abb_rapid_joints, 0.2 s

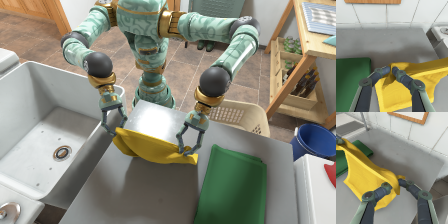R joints 95 -2 -71 63 59 -56 112, 554 171 1022, 59 55 -60, 70 -71 3, 1, tips 0 0 96, 0 12 96. L joints -42 117 47 86 101 -39 100, 547 340 1023, 74 -12 -66, -15 -99 1, 1, tips 0 5 97, 0 -7 98. Torso joints 298. Camera 744 366 1405, -59 -21 -78, -35 94 2
T_ROB_R: MoveAbsJ [94.9,-2.4,-70.9,63.4,59.3,-56.0,111.6], vmax, fine, tool0;
T_ROB_R: g_MoveTo 1.1;
T_ROB_R: Set_thumb [0.0,0.5,95.6];
T_ROB_R: Set_index [0.0,12.5,96.0];
T_ROB_L: MoveAbsJ [-41.5,116.9,47.3,85.6,100.6,-38.6,100.3], vmax, fine, tool0;
T_ROB_L: g_MoveTo 0.8;
T_ROB_L: Set_thumb [0.0,4.5,96.9];
T_ROB_L: Set_index [0.0,-7.1,97.8];
Set_torso [298.1];

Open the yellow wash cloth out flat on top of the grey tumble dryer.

T_ROB_R: MoveAbsJ [97.1,-4.2,-69.4,57.2,54.1,-52.4,115.9], vmax, fine, tool0;
T_ROB_R: g_MoveTo 0.0;
T_ROB_R: Set_thumb [0.0,4.8,93.3];
T_ROB_R: Set_index [0.0,5.1,93.6];
T_ROB_L: MoveAbsJ [-43.7,128.0,48.9,72.4,105.5,-43.4,102.2], vmax, fine, tool0;
T_ROB_L: g_MoveTo 0.0;
T_ROB_L: Set_thumb [0.0,-11.5,87.6];
T_ROB_L: Set_index [0.0,16.4,83.3];
